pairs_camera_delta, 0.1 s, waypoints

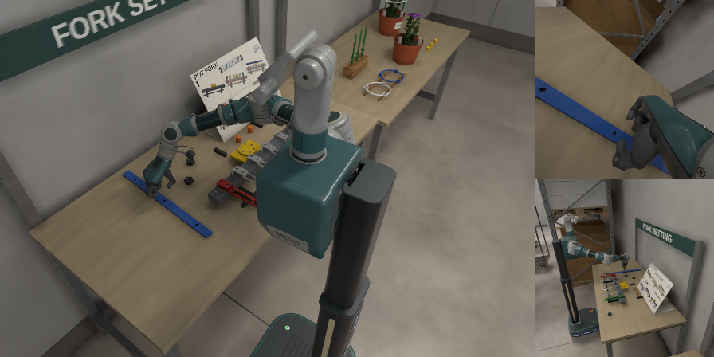R -368 50 1410, 1 71 70, -66 53 -53, 24, tips 16 19 107, 17 73 106, 6 43 74, -10 41 65, -21 39 59. Base. Camera 1074, 0 -71 -70

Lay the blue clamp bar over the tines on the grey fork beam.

position x=-6 y=+4 z=-2 rotation rx=+0.1 ry=-0.5 rz=-0.1 grip=-5 thumb thumb_x=+1 thumb_y=+6 thumb_z=-2 index index_x=+1 index_y=-5 index_z=-1 middle middle_x=+0 middle_y=+0 middle_z=-2 ring ring_x=+0 ring_y=+0 ring_z=-1 little little_x=+0 little_y=+0 little_z=-1 | base forward=+1 left=-1 turn_left=+0.0
